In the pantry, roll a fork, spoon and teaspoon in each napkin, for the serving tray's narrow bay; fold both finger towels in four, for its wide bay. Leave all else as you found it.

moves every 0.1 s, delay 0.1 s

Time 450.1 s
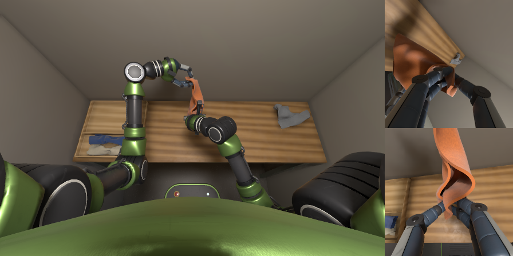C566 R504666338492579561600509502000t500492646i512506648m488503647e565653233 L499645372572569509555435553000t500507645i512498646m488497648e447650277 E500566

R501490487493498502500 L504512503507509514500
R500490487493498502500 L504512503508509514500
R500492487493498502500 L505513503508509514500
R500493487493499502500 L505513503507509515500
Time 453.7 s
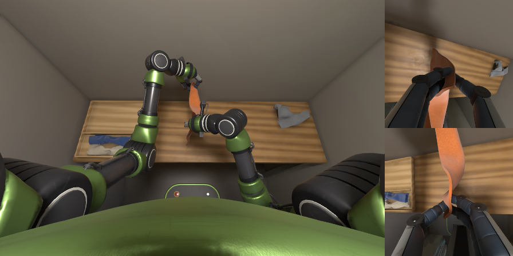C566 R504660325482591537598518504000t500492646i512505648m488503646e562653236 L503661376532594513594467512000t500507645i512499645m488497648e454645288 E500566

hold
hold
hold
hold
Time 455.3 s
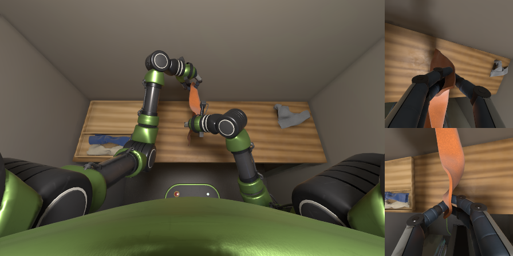C566 R504660325482591537598518504000t500492646i512505648m488503646e562653236 L503661376532594513594467512000t500507645i512499645m488497648e454645288 E500566

hold
hold
hold
hold
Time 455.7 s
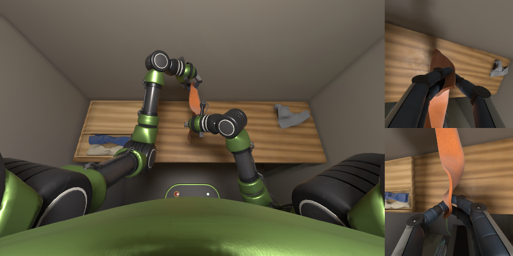C566 R504660325482591537598518504000t500492646i512505648m488503646e562653236 L503661376532594513594467512000t500507645i512499645m488497648e454645288 E500566

R500500499 L500500499
R502504499 L501503500
R504509498 L503508501
R507516498 L507515503
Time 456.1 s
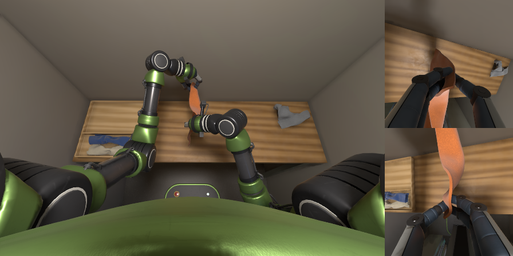C566 R504661325482591537598518504000t500492646i512505648m488503646e562653235 L503661376532594513594467512000t500507645i512499645m488497648e454645287 E500566

R510521497 L510520503
R513525497499500500500 L514524503500500501500
R516525497 L516524503500501501500
R518525497498501499500 L519523503501502502500
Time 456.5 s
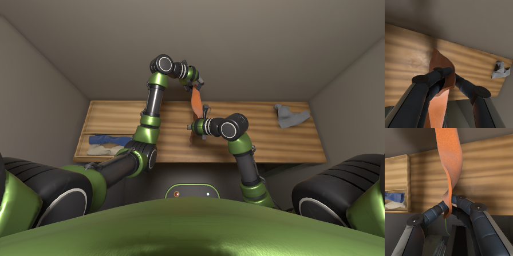C566 R507667324482591537598518504000t500492646i512505648m488503646e563653231 L507668378531594512594467513000t500507645i512499645m488497648e455645287 E500566

R520524498497501498500 L520522502
R521522498496501497500 L521521501501502502500
R521521499496501496500 L521521500501502502500
R522520499495501496500 L521520501502503502500
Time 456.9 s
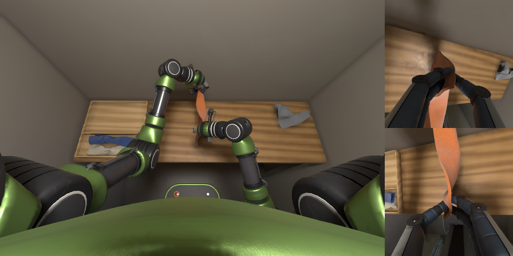C566 R514675324484593534599516502000t500492646i512505648m488503646e563652227 L513675379530595512595469510000t500507645i512499645m488497648e457645288 E500566

R522519499495501496500 L522519500502503502500
R523519499495501497500 L522519501502503502500
R523519499496501497500 L523519500501503502500
R523520499 L523519500501502502500
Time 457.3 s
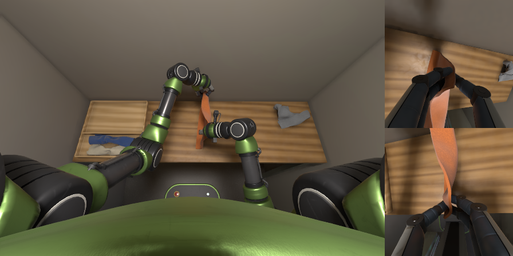C566 R521681324488595529599513501000t500492646i512505648m488503646e561652226 L520681379528595513595471507000t500507645i512499645m488497648e460644289 E500566

R522520500498501498500 L523519499
R522520499 L524519499501501501500
R522520499 L523520498
R522520498499500499500 L523521498
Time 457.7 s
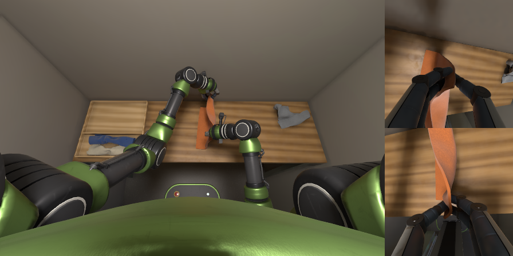C566 R528688324489596527599511499000t500492646i512505648m488503646e559652225 L527688379526596513596473505000t500507645i512499645m488497648e463642291 E500566

R522519499 L522520498
R521519499 L523519499
R521519499 L522518499
R522520499 L522518499
